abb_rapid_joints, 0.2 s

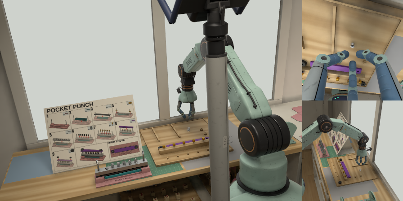R joints 10 45 76 1 55 110, 598 -102 100, 0 0 -100, -51 -86 0, 19, tips 0 -18 147, 15 9 147, -15 9 146. Torso joints 322. Base. Camera -601 646 787, 84 -38 -38, -44 -90 -7
MoveAbsJ [9.6,44.9,76.5,0.7,54.6,110.4], vmax, fine, tool0;
g_MoveTo 19.2;
Set_thumb [0.0,-17.9,146.5];
Set_index [15.2,8.8,146.7];
Set_middle [-14.9,8.9,146.1];
Set_torso [322.1];
Set_base [0.0,0.0,0.0];

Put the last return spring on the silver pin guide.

MoveAbsJ [9.6,46.4,76.6,0.7,53.2,110.2], vmax, fine, tool0;
g_MoveTo 19.1;
Set_thumb [0.0,-18.4,146.3];
Set_index [14.9,8.4,146.7];
Set_middle [-14.7,8.8,146.4];
Set_base [-0.1,0.1,0.0];
